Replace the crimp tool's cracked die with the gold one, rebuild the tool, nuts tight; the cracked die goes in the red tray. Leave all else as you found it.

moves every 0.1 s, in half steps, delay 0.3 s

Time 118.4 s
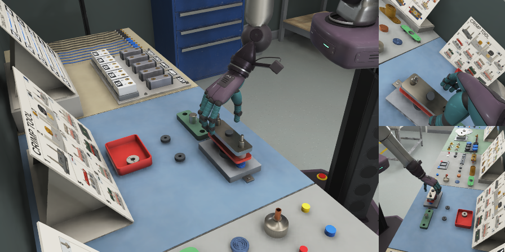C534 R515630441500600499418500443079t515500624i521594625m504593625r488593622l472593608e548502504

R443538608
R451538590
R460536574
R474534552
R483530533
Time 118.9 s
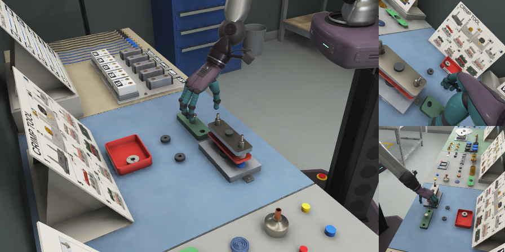C534 R501636465500600500418500443080t515499624i521594626m504594625r488594622l473593608e546510524

R492520517
hold
hold
hold
hold
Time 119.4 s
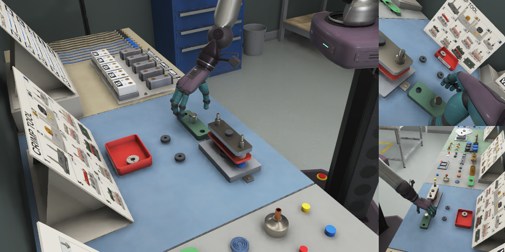C534 R496642474500600500418500443080t515499624i521594626m504594625r488594622l473593608e544516531

hold
R503500500
hold
hold
R501498499
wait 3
R501514501t500506500i500496500m500495500r500496500l500494501
R501532501
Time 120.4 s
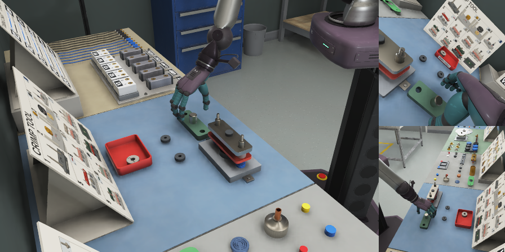C534 R496643473500600500418500443080t515499624i521594626m504594625r488594622l473593608e544516531

R501548501t500506500i500496500m500495500r500496500l499495501e480550517
R501552501t500506500i500496500m500495500r500496500l499500499
R503544500500498500500t500506500i500495500m500495500r500496500l499502499
R503534500t500505500i500495500m500495500r500496500l499503498
R500520500t500505500i500495500m500495500r500496500l499504498
Rt500505500i500495500m500495500r500495500l499504498
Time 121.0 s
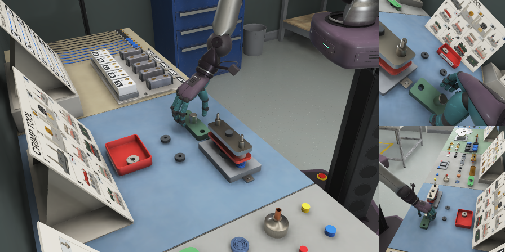C534 R496650474500600500418500443064t515508624i521588626m504587625r488588622l473582611e540525533

Rt500504500i500495500m500495500r500495500l499508498
Rt500504500i500495500m500495500r500495500l499508498
R503498500t500504500i500495500m500495500r500495500
Rt500499500i500499500m500495500r500495500
Rt500506500i500496500m500499500r500494500
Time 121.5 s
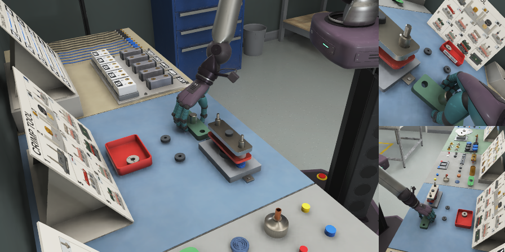C534 R496654474500600500418500443051t515514624i521580626m504579625r488582622l473584611e539528533

Rt501523496i499488498m500495499l500499500
Rt503538489i499480496m500491497
Rt504541486i499477495m500489497r500493498l500498501
Rt504541485i500475494m501486496l500497501
hold
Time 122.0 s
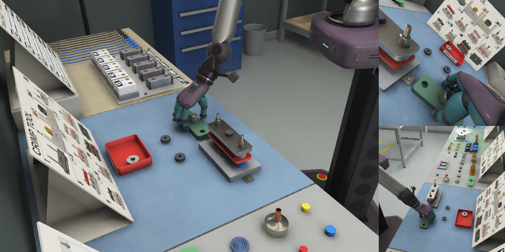C534 R496654473500600500418500443046t515516624i521578626m504576626r488574622l472590609e539527533

Rl500499500
R503496500t503541485
R503484500
R503468500
R501442499
R500414497
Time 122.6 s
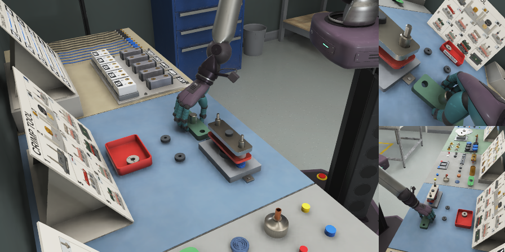C534 R496654474500600500418500442044t516518624i521578626m504576625r488574622l472586610e539527534

R505382491
R512366484
R520358469500502500500
R529364453
R542386430500502500500
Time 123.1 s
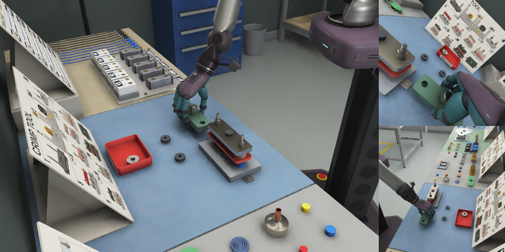C534 R497640473500600500418500443044t516518624i521577626m504576625r488574622l472587610e547511529

R553414411
R564454393
R568484386e517480397
R565504389e505498405
R560512401e501506412
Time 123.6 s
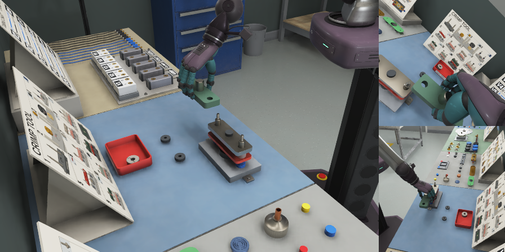C534 R504617460500600500418500443044t516518624i521577626m504576625r488574622l472587610e560491510

R551514417e497512422
R545512433e497512435
R533512452e495514452
R522508466e495512463
R513504482t501541485l500499500e498510479
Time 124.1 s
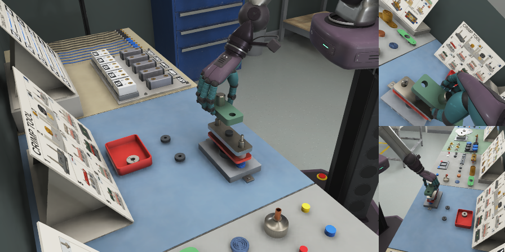C534 R517620438500600500417500444044t516518624i521577626m504576625r488574622l472587610e560491493

Re501504487
hold
hold
hold
R503492503500502500500
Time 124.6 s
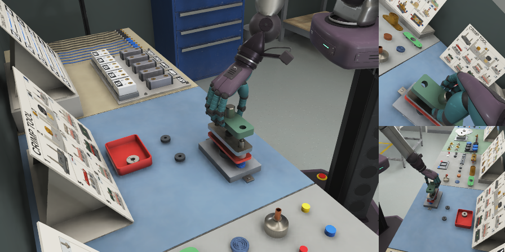C534 R520622432500600500417500444044t516518624i521577626m504576625r488574622l472586610e559493489

hold
R502496504
R500506503501500499500
R499516504
R500520503
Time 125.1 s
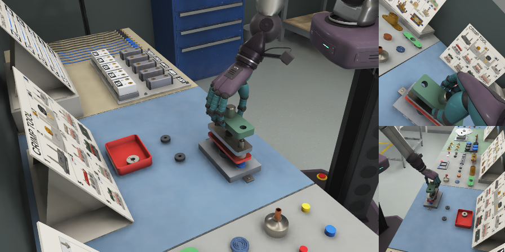C534 R520622432500600500417500444044t516518624i521577626m504576625r488574622l472586610e559493489

R503518503
R503512503
R503508503
R501504501500500500500
R500502503
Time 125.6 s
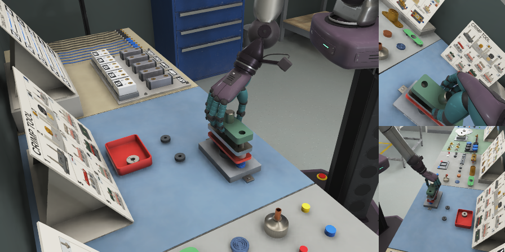C534 R520627432501600501417502444044t516518624i521577626m504576625r488574622l472586610e555497488

R501502501
hold
R501498501
hold
hold
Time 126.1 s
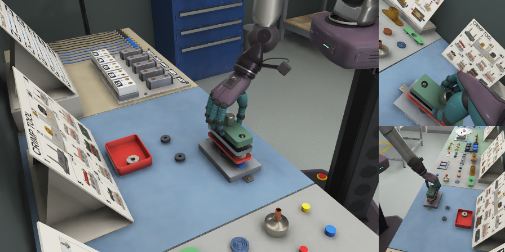C534 R520629432502600501417502444044t516518624i521577626m504576625r488574622l472586610e553498488

hold
R503504503
R503514503
R501514501
hold
hold
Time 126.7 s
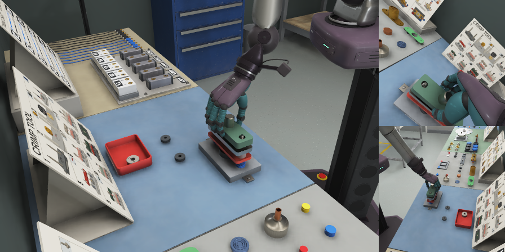C534 R520630432501600501417502444044t516518624i521577626m504576625r488574622l472586610e552500488

hold
R503498503t500522495i500488498m500493498r501497500
R503496503t500499500i500499500m500499500r500499500
R503486503t500498500i500502500m500502500r500502500l500502500
R503474503t500497500i500504500m500504500r500504500
R502456504t500490499i500510500m500511500r500511500l500507498
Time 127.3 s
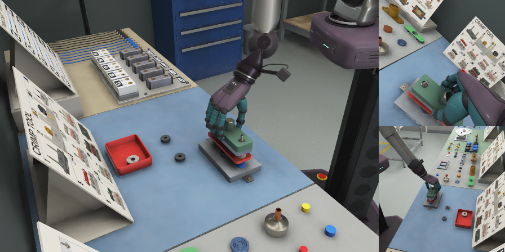C534 R520633432501600501417502444045t516517624i521577626m504576625r488574622l472586610e550502488

R497440503500502500500i500511500m500510500r500510500l500507498
R483428504500504500500t500495500i500504500m500504500l500503499
R468424503500506500500i500498500l500498501
R438442503500506500500t499502501
R414470503499506501500
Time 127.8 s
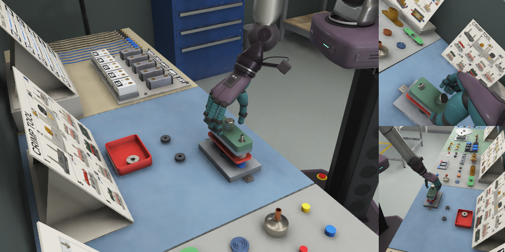C534 R520627432501600501417501444064t516507624i521587626m504586626r488584622l472593608e555496488

R394508504499506501500t500501500
R386540507499506501500
R394568507500506500500
R408586506500508503500
R432596503500508503500
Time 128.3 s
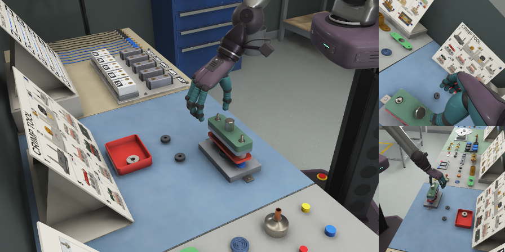C534 R506617432501600500415501448063t515508625i521586626m504585626r488586622l472591609e563491483

R452596502e422594518
R472588504499506501500
R486576504
R494560503499504501500
R499544501
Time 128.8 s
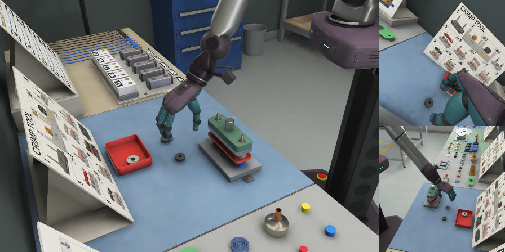C534 R487637433501600501412501452063t515508624i521586626m504585626r488586622l472591609e544512481

R500526500
hold
hold
hold
hold
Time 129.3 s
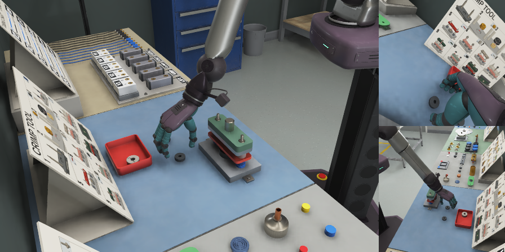C534 R486647433500600500411501454063t515508624i521586626m504585626r488586622l472591609e539520484

R503512503t500505500i500497500m500495500r500495500l500495500
R503526503
R503536503i500497500m500495500r500495500l500495500
R504530501t500504500i500496500m500495500r500495500l500495500
R504520501t500504500i500496500m500494500r500495500l500494500
Rt500504500i500495500m500494500r500495500l500495500
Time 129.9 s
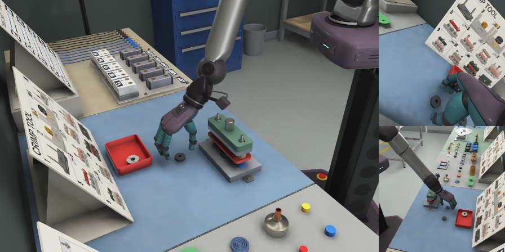C534 R486650433500600500411500454055t515512624i521583626m504581626r488581622l472585609e537524485

Rt500504500i500494500m500494500r500495500l500495500
Rt500504500i500494500m500494500r500495500l500495500
Rt500504500i500493500m500494500r500494500l500495500
Rt500504500i500493500m500494500r500494500l500495500
Rt500504500i500493500m500494500r500494500l500495500
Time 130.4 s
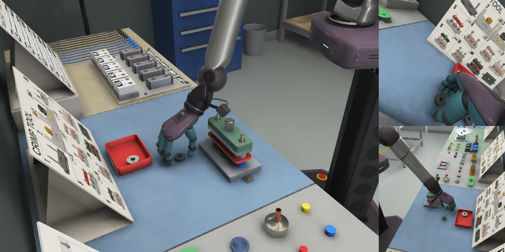C534 R486654433500600500411500454043t515517625i521577626m504573626r488575622l472578609e536526485

Rt500505500i500493500m500494500r500494500l500495500
Rt499505500i500493500m500494500r500494500l500495500
Rt499505500i500492500m500494500r500494500l500495500
Rt499500500i500492499m500499499r500494500l500495500
Rt500506499i500497499m500497499r500494500l501491500
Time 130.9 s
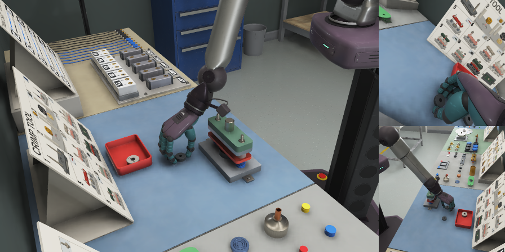C534 R486654433500600500411500454026t516523625i521566626m504563626r488564622l472569609e536526485

Rt501513497i499496498m500497498
Rt501515497i499496498m500496499
Rt501513497i499495498m500496498l500498500
R501496501i500494498
R501486501t501511497
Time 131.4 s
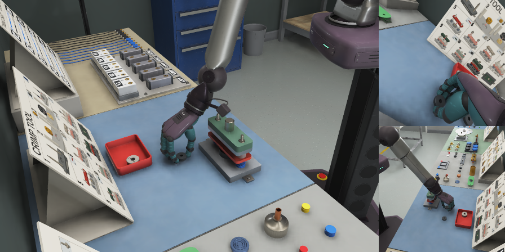C534 R486654433500600500411500454023t515524625i521562626m504562626r488556622l473559609e536526485

R501470501
R503446500499496501500
R508424500500490500500
R517402496500486500500
R529386491500484500500
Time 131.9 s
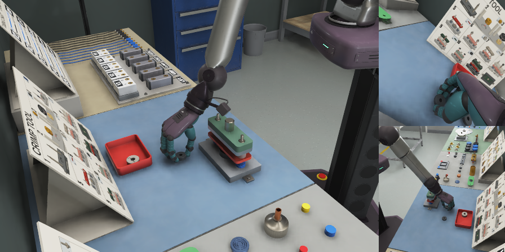C534 R486651433500600500411500454022t516525624i522562626m504562626r488555622l473557609e537523485

R547380486500482500500
R566382481500480500500
R588398474500480500500
R603414469500480500500t500513497i499493498m501494498
R616434464500480500500t500514497i499492498
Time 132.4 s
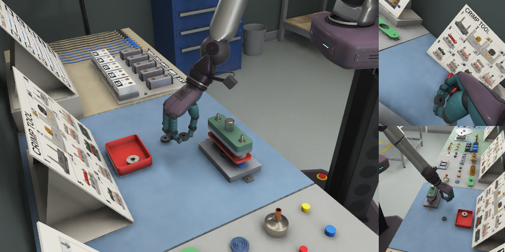C534 R491630431500600500417500445022t516525624i522562626m504562626r488555622l473557609e550503484

R620450463501480499500t500515497m500493498
R616476464501482499500t500512498m500494498e540468501
R603500466500484497500t500511498i499493498e513490504
R577526478499488499500t500510498i499494498e479514511
R550542486500490500500t500511497e459530509
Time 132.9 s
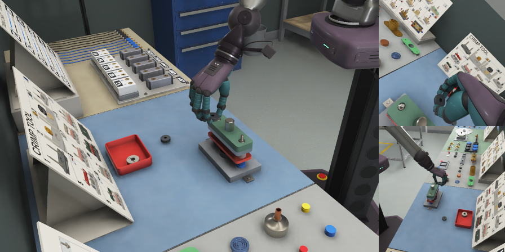C534 R511616425499600500424499435022t516526624i521562626m504563626r488555622l473557609e562491484

R529544494500492500500e454536509
R514536496500494500500e459532506
R506520500e473520506
Re487512502
hold
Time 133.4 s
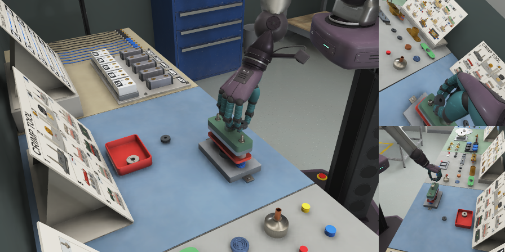C534 R526621420500600500431500428022t515525624i521562626m504562626r488555622l473557609e558495485

R503500503
hold
hold
R501498501
R500500500
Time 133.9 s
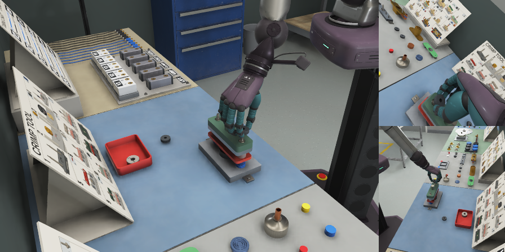C534 R527623419500600500432500427022t515525624i521562626m504562626r488555622l473557609e557496486

R497502500
R499508501
R499510501
R501512501
R501512501
R503514503t499511497
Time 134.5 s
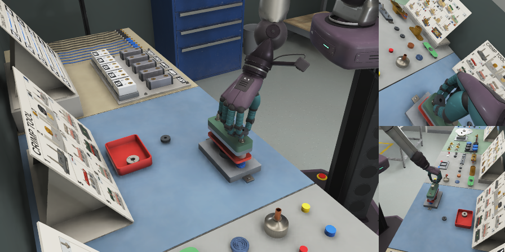C534 R526624419500600500432500427022t515525624i521562626m504562626r488555622l473557609e555497486

R501510501
hold
R501500501
hold
hold
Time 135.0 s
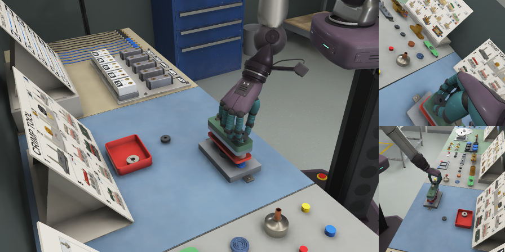C534 R526627419500600500432500427022t515525624i521562626m504562626r488555622l473557609e553500486

hold
hold
R502498504
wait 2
Rt499508499i500496499m500496499
Rt500502500i500499500m500499500
Rt500499500i500501500m500501500r500501500l500501500
R500498508t500497500i500503500m500503500r500504500l500504500
R494498530t500495499i500506499m500506499r500507500l500507500
R485496546t500496500i500507499m500508499r500514500l500513500
R475496528t500501500i499505499m500505499l500510500
R473498491t500503501l500507500
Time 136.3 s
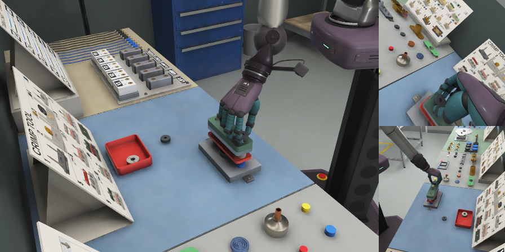C534 R526627420500600500432500427028t515523624i521565626m504565626r488558622l473560609e553499487

R503498449t500504500i499500500l500503500
R545500430i500498500m500499500
R583498443
R598496470
R555498514t504506499
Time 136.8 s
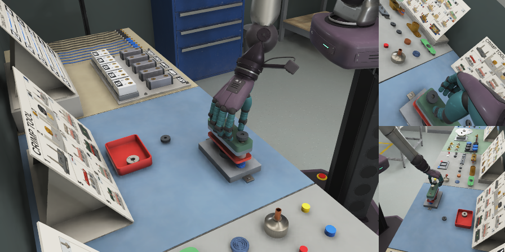C534 R523627420500600500432500427035t513521625i520572625m504570625r488571622l472572609e554499484

R498498550t501501500
R445500569
R424500572r499495499
R427502542t499500500r499493498
R446500497m500494499r500498499
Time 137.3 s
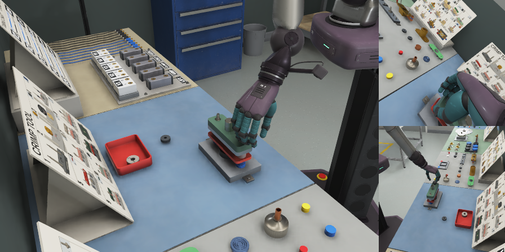C534 R535626416500600500432500426030t516524624i521570625m504570625r489575623l472572609e556498482

R493500451i500494500m500499500
R542498430i500499500r500501501
R584498446e523494448
R596498471t507505500e516492474
R555498514t505506500e501496511
